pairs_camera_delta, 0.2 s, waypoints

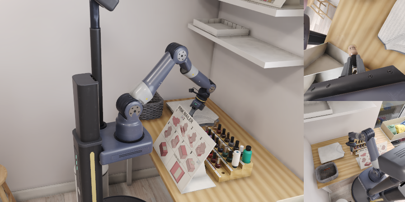R 231 94 1861, -45 81 37, 43 -16 89, 15. Base. Camera 1034, 4 -90 -44

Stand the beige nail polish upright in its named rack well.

position x=+37 y=-8 z=-29 rotation rx=-4.2 ry=+7.2 rz=-3.9 grip=-5 | base forward=+0 left=+0 turn_left=+0.0
